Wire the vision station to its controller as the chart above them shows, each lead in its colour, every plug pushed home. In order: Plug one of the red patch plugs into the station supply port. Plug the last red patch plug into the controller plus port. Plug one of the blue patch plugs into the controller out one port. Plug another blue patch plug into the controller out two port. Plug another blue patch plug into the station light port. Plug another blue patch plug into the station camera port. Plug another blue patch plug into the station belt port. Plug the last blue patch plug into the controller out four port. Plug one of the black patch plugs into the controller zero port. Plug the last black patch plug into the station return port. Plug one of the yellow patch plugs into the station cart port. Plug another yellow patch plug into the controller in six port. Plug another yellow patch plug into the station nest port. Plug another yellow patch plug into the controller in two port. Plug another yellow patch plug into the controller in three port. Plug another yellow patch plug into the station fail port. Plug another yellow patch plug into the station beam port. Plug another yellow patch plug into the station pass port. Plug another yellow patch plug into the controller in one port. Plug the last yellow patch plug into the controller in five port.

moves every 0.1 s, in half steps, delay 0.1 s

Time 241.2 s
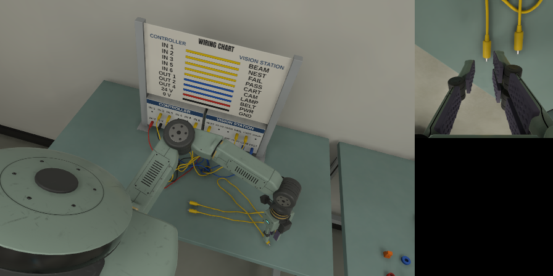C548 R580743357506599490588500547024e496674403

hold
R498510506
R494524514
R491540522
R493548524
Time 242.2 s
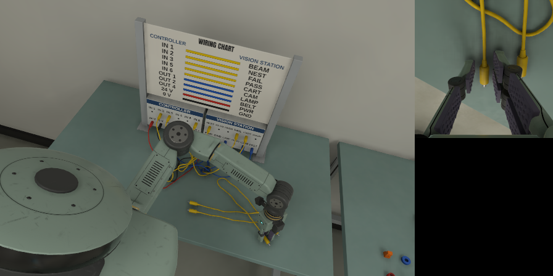C548 R579755362506599490588499547024e495679405

R500502500500500500476
hold
hold
hold
hold
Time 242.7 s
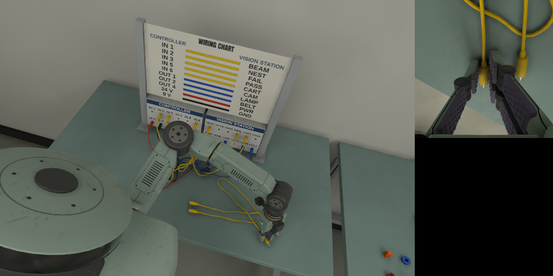C548 R579755362506599491588499547013e495679405

hold
R500496500
R500472500
R500442500
R498426502e490482498
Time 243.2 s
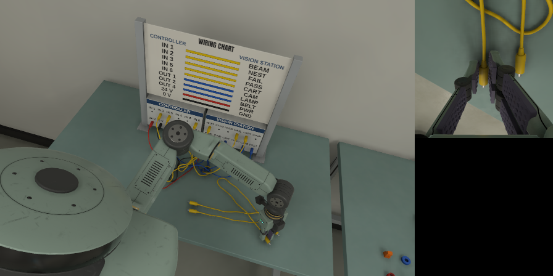C548 R579751362506599490588499547012e494678405

R498430502e494502504
R500460502e500510504
R500484500
hold
hold
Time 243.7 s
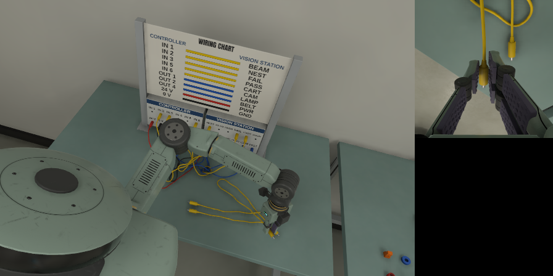C548 R579739362506599490588499547012e493677405

R494476514500522500500
R485450528500548502500
R475426537500570502500
R469418541500584500500
R464418549500592500500
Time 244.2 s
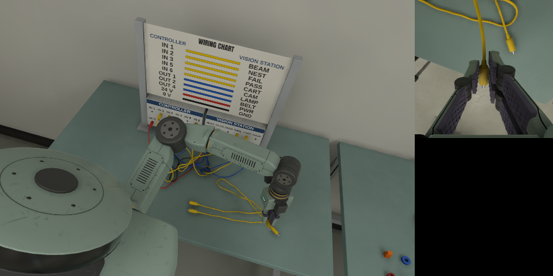C548 R575728368502599489599499511012e490676406

R464430553500592502500
R462444559500592502500e490510508
R458456563500592502500
R452470568502594502500e472504511
R448480570502592500500e462486509
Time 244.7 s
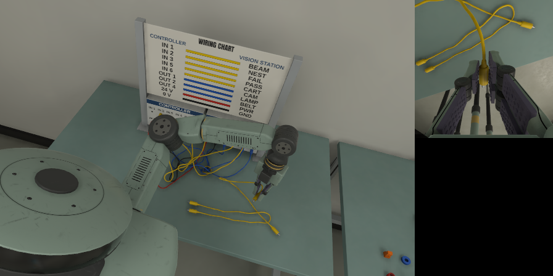C548 R565712383493599491574499432012e486677408

R450492570500592500500e454484508
R454498571500592502500e454486506
R456502571502594502500e456490507
R458502569502594500500e452490506
R458506567500594500500e452504510
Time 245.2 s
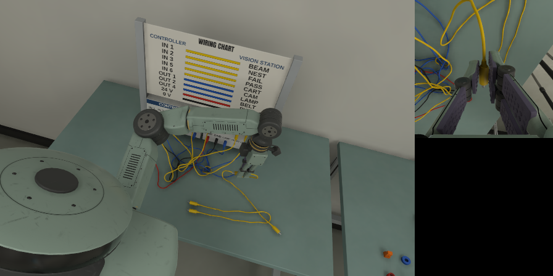C548 R552710402488599500499500400012e474674411

R456512569500594500500e446502508
R452518572500592500500e438504508
R447520576502594500500
R449522576500596500500e432512506
R451526576500596502500e434512502
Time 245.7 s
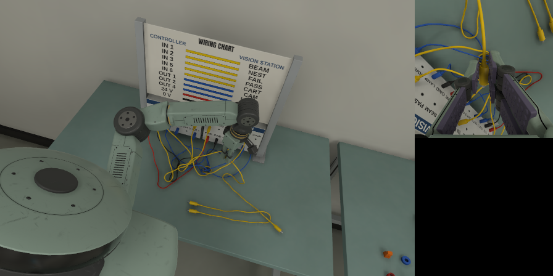C548 R540714421493599509423500436012e459675413

R457528577500592500500
R465536583502594500500
R483542589502586500500
R499540588502576500500
R506528572500548500500
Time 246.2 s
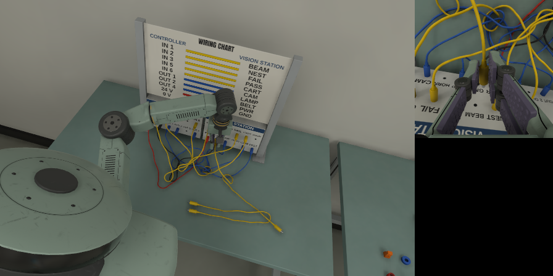C548 R531723443501599511401500511012e445684415

R508514552
R507504530
R507500518
R504500510502500500500
R502500508
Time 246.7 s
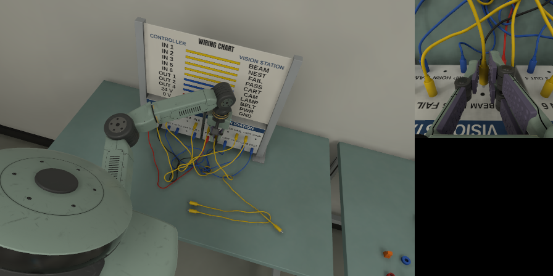C548 R533726453503599511403500525012e449687417

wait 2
R500500500
hold
R500500502
R504498508
R506498514
